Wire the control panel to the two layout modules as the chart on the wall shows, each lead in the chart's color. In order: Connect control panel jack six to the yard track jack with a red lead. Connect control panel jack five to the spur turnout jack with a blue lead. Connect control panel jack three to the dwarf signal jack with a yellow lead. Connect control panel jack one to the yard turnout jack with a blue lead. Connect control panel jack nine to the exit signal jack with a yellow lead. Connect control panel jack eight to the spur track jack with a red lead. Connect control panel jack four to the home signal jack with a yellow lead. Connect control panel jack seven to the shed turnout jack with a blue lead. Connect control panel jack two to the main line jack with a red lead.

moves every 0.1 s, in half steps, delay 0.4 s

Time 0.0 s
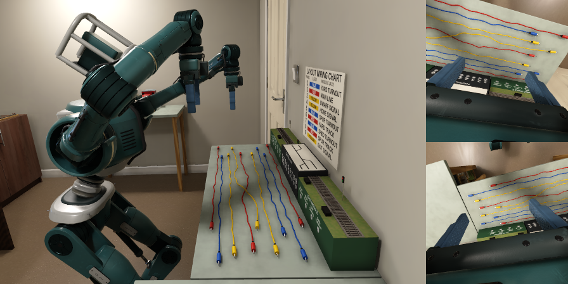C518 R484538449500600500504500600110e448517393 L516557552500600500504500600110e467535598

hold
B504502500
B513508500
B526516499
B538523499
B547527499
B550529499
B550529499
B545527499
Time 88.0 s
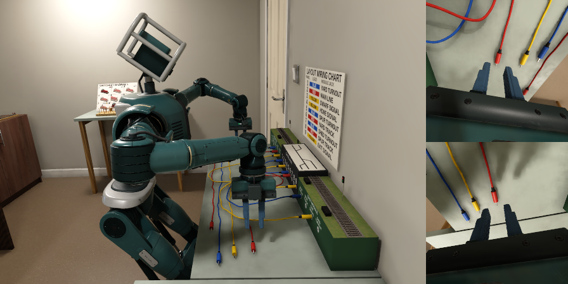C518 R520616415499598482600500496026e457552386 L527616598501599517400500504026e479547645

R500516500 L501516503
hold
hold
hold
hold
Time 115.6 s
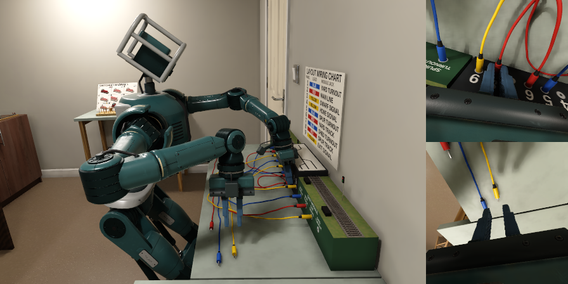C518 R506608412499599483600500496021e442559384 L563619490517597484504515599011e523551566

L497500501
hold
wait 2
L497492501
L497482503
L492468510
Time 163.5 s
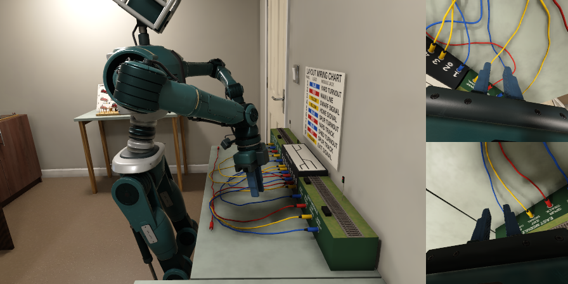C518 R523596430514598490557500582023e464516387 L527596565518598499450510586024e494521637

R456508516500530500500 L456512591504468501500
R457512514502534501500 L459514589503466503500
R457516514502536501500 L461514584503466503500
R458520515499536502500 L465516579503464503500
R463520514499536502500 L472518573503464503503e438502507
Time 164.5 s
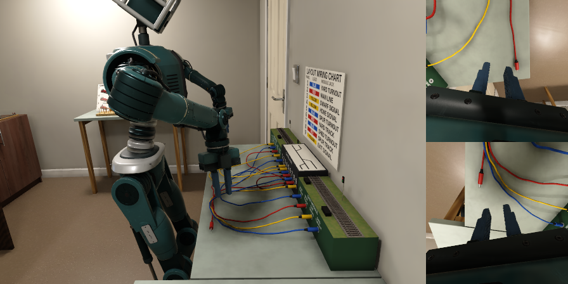C518 R500602439506598484594500535023e463520387 L506602612510599511410504542030e449520653

R485532505500534500500 L488528528503466503500
R485544505500520500500 L484546526501480503500
R485556505e511534506 L484558526
R488558504 L488558521
R491554501 L495554513
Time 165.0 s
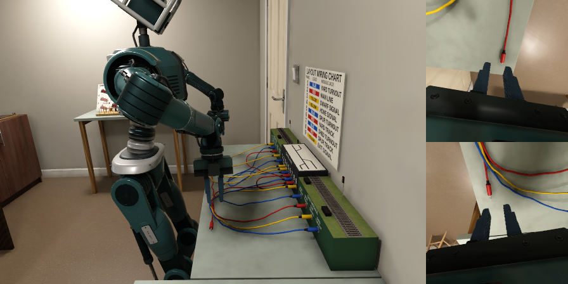C518 R494608441500598482600500502025e467522388 L501608622503599516401501510025e446520653

R498546499 L501544504
R500538500 L500534500
R501524503 L498522499
R501512503 L497512501
L498506499
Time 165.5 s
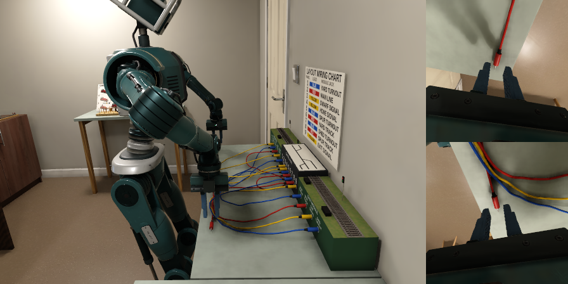C518 R491623441499598482600500496025e471530391 L498622627501599517400500504025e451521653

R500502500
hold
hold
R498502499500502500493 L503504499500500500493
R499506497 L503508497
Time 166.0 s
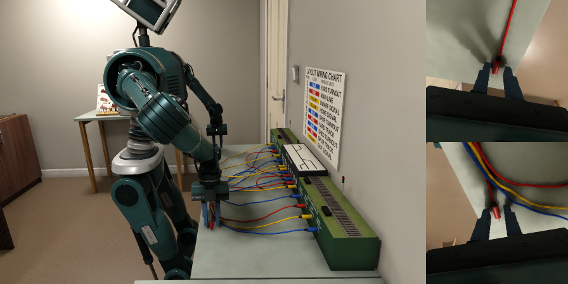C518 R491627442499598482600500496025e473532392 L498627627501599517400501504025e454522653

L503508499
R500502500 L502506501
hold
hold
R500500500500500500482 L500500500500500500482
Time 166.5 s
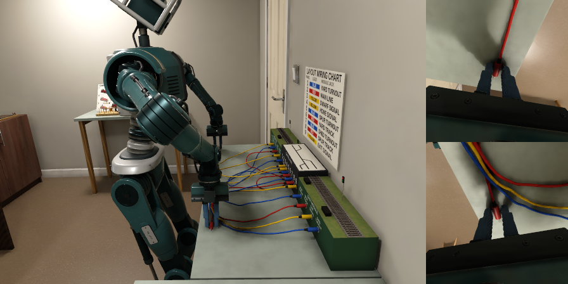C518 R491628441499598482600500495018e473532392 L499628627501599517400501504018e455523653

hold
hold
hold
hold
hold
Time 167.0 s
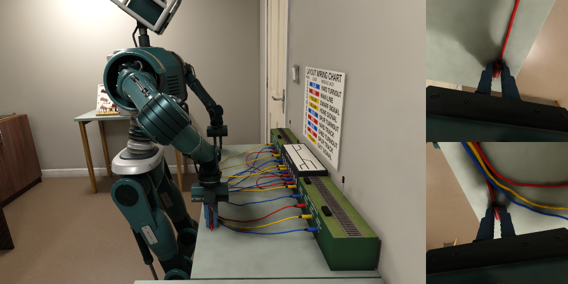C518 R491628442499598482600500496011e473532392 L499628627501599517400501504012e456523653

R499496502 L501494498
R499490504 L499490496
R500482506 L500484494
R499476508 L501478492
R501470509 L500468489
R502464511 L499464491
R503462510 L499462491
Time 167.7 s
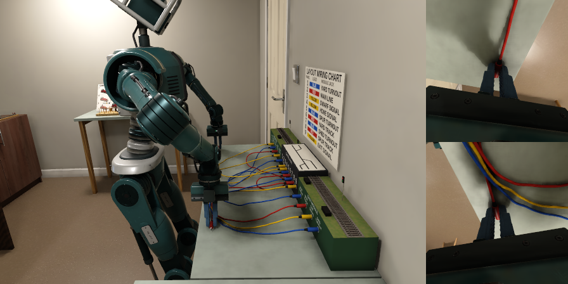C518 R491627442499598482600500496010e473532392 L499627627501599517400501504011e454522653

R499466508 L499466491
R499478504 L500480494
hold
hold
hold
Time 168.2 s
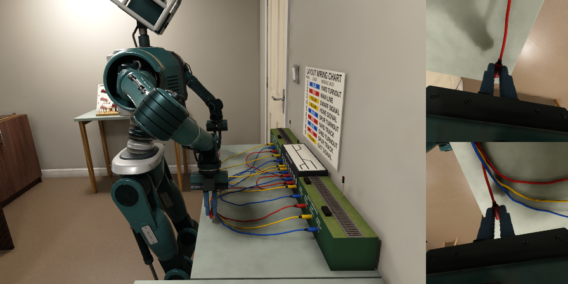C518 R491618445499598482600500496010e472529391 L499618624501599517400501504011e449521653

R502494501 L501494498
R506486502 L501486498
R510476502 L499472496
R514464503 L498458493
R520446503e501472498 L497442490
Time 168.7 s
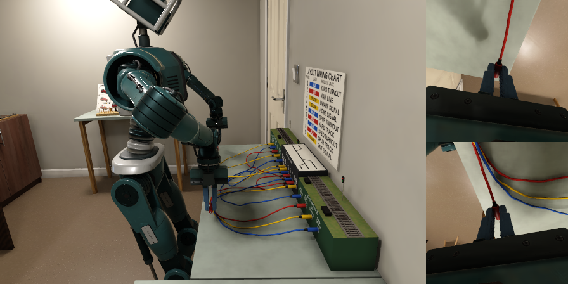C518 R491616445499598482600500496010e471528390 L499616624501599517400501504011e449521653

R526432505 L500430489e470492500
R530420505 L502416488e468500499
R531414503 L502406488
R529406502 L502400490
R526402505 L503400492
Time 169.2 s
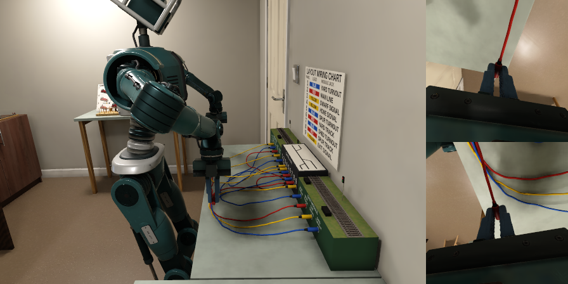C518 R495605446499598483600500496010e471523390 L498605622502599517400501504011e443518653

R521400508e504460501 L501404496
R516400508e507458505 L501408498
R511398510e507460505 L501406498
R503398514e511460510 L503404497
R501404526e524458517 L510404495
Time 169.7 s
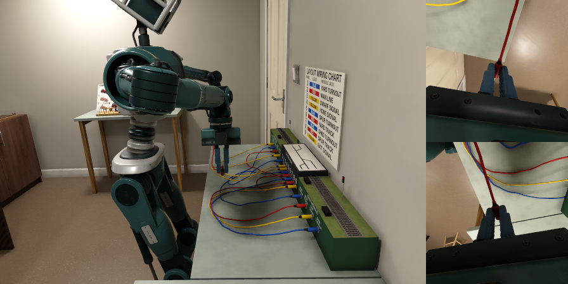C518 R502581447499598483600500496010e471514390 L499579619502599517400501504011e436519653

R504416542e539454527 L517412493
R508440567499498502500e562452546 L526438492
R511468587502492501500e577456562 L533470491502506501500
R518494598503480499500 L538494490500520500500
R521512599503470497500 L537510492500532500500
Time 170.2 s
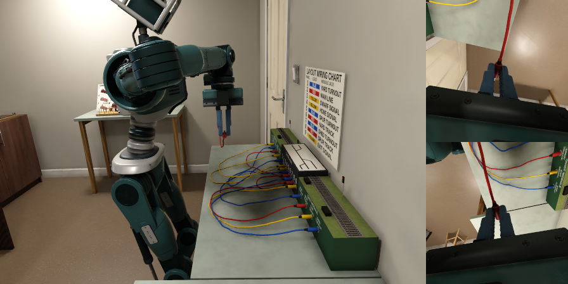C518 R504554452499598483600500496010e476502394 L500554618502599517400501505011e443519653

R524528598503466497500 L537522492500534500500
R528534599503464497500 L539530491500534500500
R529540596505464498500e559508579 L539534491500536500500
R529542589505464498500 L541538493500536500500
R531548584503464497500 L542546496499536497500
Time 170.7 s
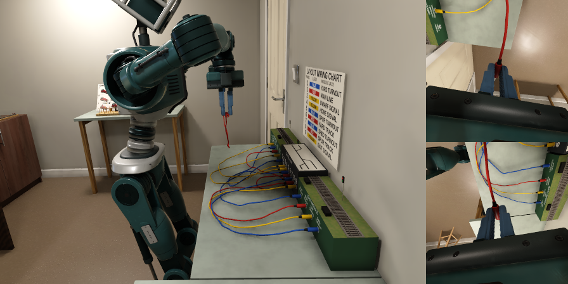C518 R508550476503599483599499512010e497495413 L509550616504598517402500521011e452516653

R536556583504464495500 L543554499499536497500
R543564580504462495500 L545560499500536500500
R546564572505462498500 L546560502500536500500
R546564566505460498500 L545560506501538498500
R545562559504462495500 L540562508501538498500
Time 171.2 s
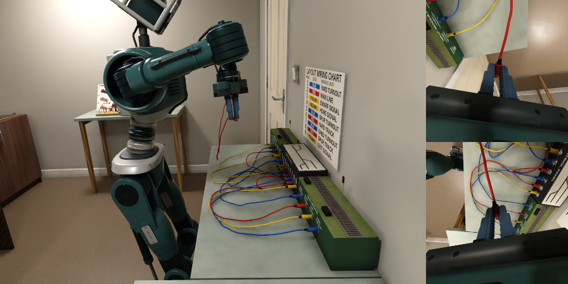C518 R516561500509599487590497544010e511500434 L520560614509599514414500552011e457517652

R545560557504462495500 L538562507498538499500
R545560551504462495500 L540560508498538499500
R544560544503460497500 L537556509500538500500e520500497
R544558537503460497500 L533554508500538500500
R540554531504462495500 L533550508501536498500
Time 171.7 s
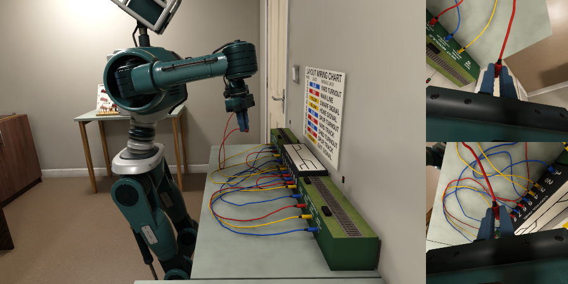C518 R527577518515599495569493572010e517511448 L532577615513599511437500578011e463519651

R534554529504462495500 L531548509501536498500
R530552530503462497500 L530546511500538500500
R526550527503462497500 L526548510500538500500
R523544523503462497500 L521546512500536500500
R523542519503464497500 L519544511501536498500
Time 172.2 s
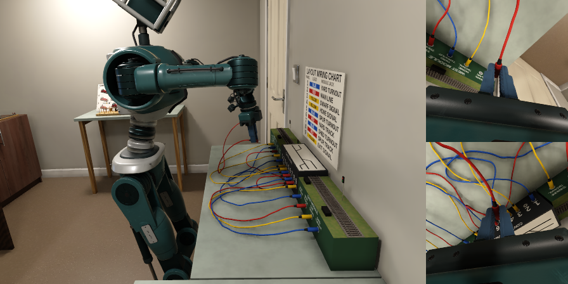C518 R538592530518598503540490591010e518520456 L541592618516599505468500595011e469521650

R524550517501476496500 L524548511499524497500
R526560516501488498500 L528558510500512500500
R531560513 L534558506e544516480
R535554509 L536552500
R539540504 L541536498
